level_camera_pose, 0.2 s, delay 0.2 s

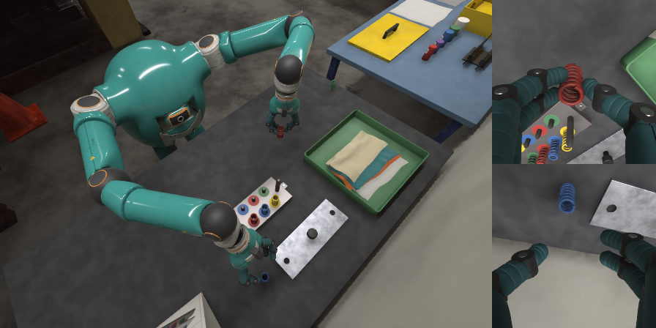R 9 637 73, 36 90 -24, 50 3 86, 50, tips 0 -34 145, 12 33 146, -12 33 146. L 91 612 509, 0 100 1, 99 0 -11, 15, tips 0 16 146, 12 -14 146, -12 -19 147. Base. Camera 777, -5 86 52, 100 5 0
R502659268536590476550503586050t500500500i500500500m500500500 L523653377500600501599500489015t500500500i500500500m500500500 B500500500

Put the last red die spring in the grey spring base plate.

R502664264537589474557500582051 L512652358500600500598500479000t500492497i500506498m500508498
